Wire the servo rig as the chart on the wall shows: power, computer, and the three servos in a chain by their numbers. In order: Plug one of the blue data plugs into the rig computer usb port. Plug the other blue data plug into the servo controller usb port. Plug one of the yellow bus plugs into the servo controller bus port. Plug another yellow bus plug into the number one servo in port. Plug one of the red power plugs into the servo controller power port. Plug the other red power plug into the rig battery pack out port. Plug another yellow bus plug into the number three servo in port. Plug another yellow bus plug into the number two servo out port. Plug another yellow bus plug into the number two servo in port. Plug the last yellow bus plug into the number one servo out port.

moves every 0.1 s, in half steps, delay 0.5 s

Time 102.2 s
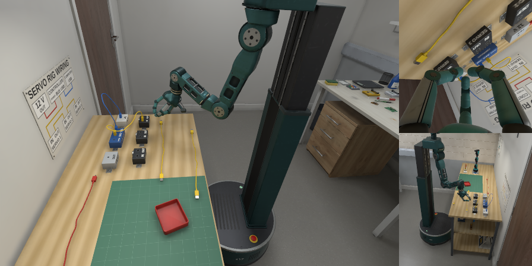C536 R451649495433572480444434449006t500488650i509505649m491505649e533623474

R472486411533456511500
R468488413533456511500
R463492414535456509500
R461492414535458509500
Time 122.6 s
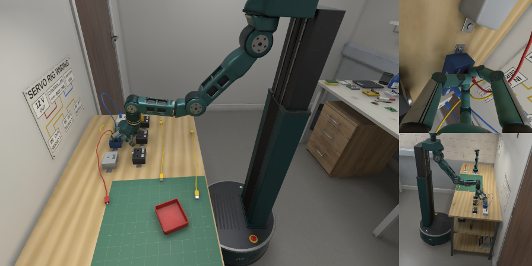C536 R406665461428568514431427501007t500505640i513507651m487508651e500612459

R498504500t500485508i489494493m511494494
R496504499t500475511i505503501m496502501
R498504500t500474510i507504501m493504501
R502502500t500480507i507504502m493504502
R502504498t500482506i505503501
R508502499t500482506i501501500m499501500
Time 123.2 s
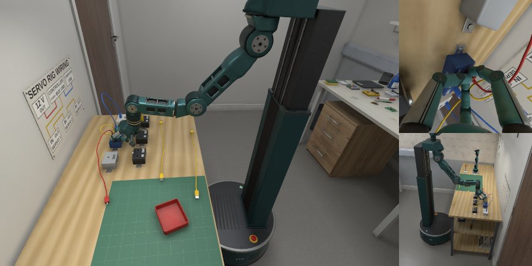C536 R406665461428568514431427501007t500505641i513507651m487508651e500612459

R514498498t500481506
R525496495t500481506
R535494495t500483505
R545494492
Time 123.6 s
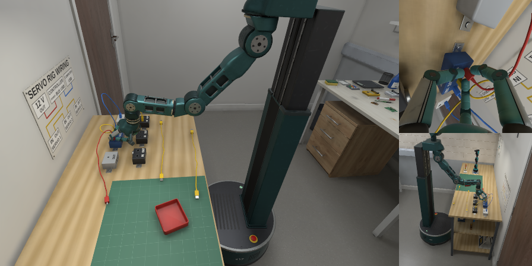C536 R405664461429569514430428501020t500488648i518511652m481511652e499612459

R552492491t500489503
R556480489t500506499
R560476488496502499500t500508498i502501500m498501501
R543476478482514500500t500508498
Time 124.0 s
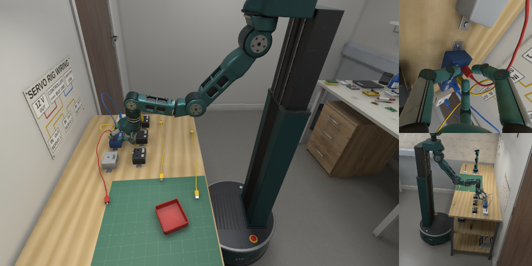C536 R407662460429569514430428501028t500478651i520512653m480511652e501613459

R521478467466528499500m498501500
R504480454456534496500t500502499
R498480443453536492500
R497478437453534488500
